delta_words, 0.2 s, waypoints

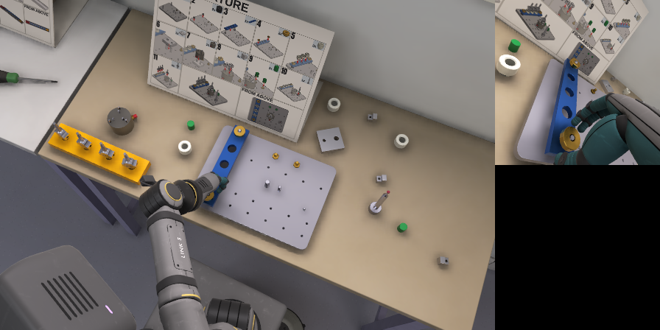R -83 1062 358, -1 100 -1, 76 1 65, 40, tips 13 13 105, 18 65 105, 4 65 105. Base. Camera 1126, 1 93 38, 100 -1 0

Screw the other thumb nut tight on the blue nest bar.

R up 1 away 1 tipaway 1 ccw 32 close 1t500500500i500500500m500500500 B500500500
